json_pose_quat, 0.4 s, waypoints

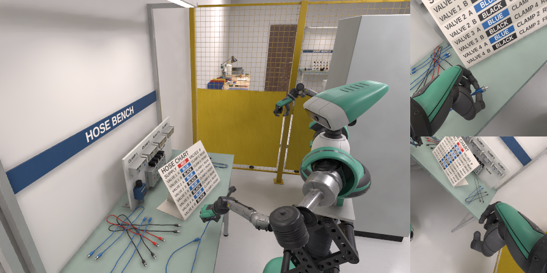R 289 -481 382, 0 0 -100, 91 42 0, 10, tips 17 29 106, 17 65 108, 6 43 74, -10 40 66, -22 39 60. L 475 256 49, -3 -21 -98, -100 9 1, 1, tips 17 -35 105, 19 -57 107, 6 -45 63, -10 -43 55, -22 -42 51. Base. Camera 129 1072 886, 39 -83 -40, -91 -42 -1
{"right": {"position": [0.289, -0.481, 0.382], "rotation": [0.001, -0.538, -0.843, 0.000], "gripper": 0.010, "thumb": [0.017, 0.029, 0.106], "index": [0.017, 0.065, 0.108], "middle": [0.006, 0.043, 0.074], "ring": [-0.010, 0.040, 0.066], "little": [-0.022, 0.039, 0.060]}, "left": {"position": [0.475, 0.256, 0.049], "rotation": [0.082, 0.671, -0.734, 0.067], "gripper": 0.001, "thumb": [0.017, -0.035, 0.105], "index": [0.019, -0.057, 0.107], "middle": [0.006, -0.045, 0.063], "ring": [-0.010, -0.043, 0.055], "little": [-0.022, -0.042, 0.051]}, "base": [0.000, 0.000, 0.000]}

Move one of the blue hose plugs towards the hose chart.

{"right": {"index": [0.018, 0.065, 0.107], "middle": [0.006, 0.043, 0.075], "little": [-0.021, 0.039, 0.059]}, "left": {"position": [0.500, 0.158, 0.037], "rotation": [0.069, 0.731, -0.675, 0.075], "gripper": 0.000, "thumb": [0.018, -0.041, 0.103], "index": [0.021, -0.048, 0.100], "ring": [-0.010, -0.044, 0.056]}}
